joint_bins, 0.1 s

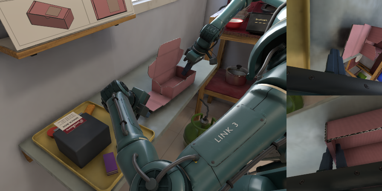R joints 103 35 -124 118 -117 55 -88, 452 -117 38, 37 10 -92, -4 100 9, 9. L joints 30 62 -40 106 100 -69 27, 410 222 25, 3 -64 -77, 3 -77 64, 0. Torso joints 328. Base. Camera 68 621 475, 54 -61 -58, -76 -65 -2

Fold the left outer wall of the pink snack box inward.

128 128 128 128 128 128 128 10 128 127 128 128 129 129 127 0 128 128 128 128
